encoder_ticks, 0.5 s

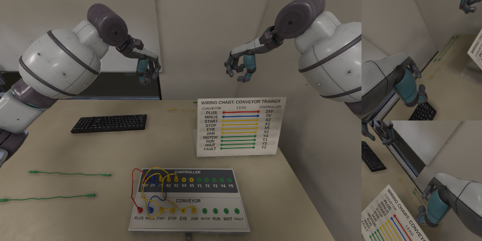R joints 92 50 -41 109 68 -86 18, 749 -233 354, 0 -1 -100, 89 46 0, 13, tips 24 35 134, 26 81 136, 9 55 93. L joints 95 41 -48 106 62 -86 26, 774 133 329, -1 -1 -100, -90 44 0, 12, tips 24 -35 133, 26 -81 136, 9 -54 93. Torso joints 414. Base. Head 0 45. Camera 225 0 628, 71 0 -71, 0 -100 0
3095,2621,1586,3286,2823,1065,2253,13,24,35,134,26,81,136,9,55,93,3133,2518,1500,3256,2755,1074,2343,12,24,-35,133,26,-81,136,9,-54,93,414,0,0,2048,2047,2561

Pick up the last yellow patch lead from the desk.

3096,2621,1586,3286,2824,1064,2253,13,24,35,134,26,81,136,9,54,92,3106,2426,1435,3161,2622,1129,2408,12,24,-35,133,26,-82,135,9,-54,93,413,0,0,2048,2048,2561
